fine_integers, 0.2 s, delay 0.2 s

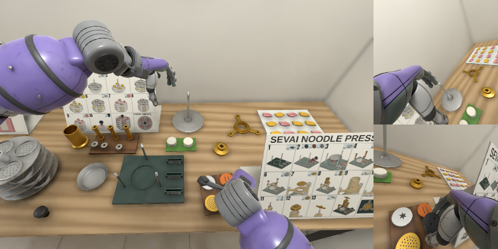R 303 -142 75, 4 8 -100, 76 -65 -2, 49, tips 15 12 124, 24 76 125, 6 75 125, -10 42 59. L 508 70 313, 11 -13 -99, -87 47 -16, 74, tips 15 -3 125, 24 -92 125, 6 -92 126, -10 -40 67. Base. Head 0 48. Camera 98 0 621, 67 0 -74, 0 -100 0
30257,-14233,7492,-28055,-12834,-1005,4873,1511,1191,12419,2355,7604,12521,583,7523,12523,-983,4158,5886,50776,6997,31297,-15777,26744,-2638,7420,1528,-263,12460,2385,-9159,12547,614,-9208,12560,-1016,-4016,6656,0,0,0,-7,8384

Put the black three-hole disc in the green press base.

31491,-11280,11275,-25017,-14205,-3250,3410,1532,1785,12379,2304,7232,12481,584,7301,12456,-981,4160,5877,43005,4808,30760,-9215,29358,-4927,4469,1627,-2452,12376,2280,-7779,12544,614,-7812,12470,-1017,-4016,6356,2,-5,1,-8,8371
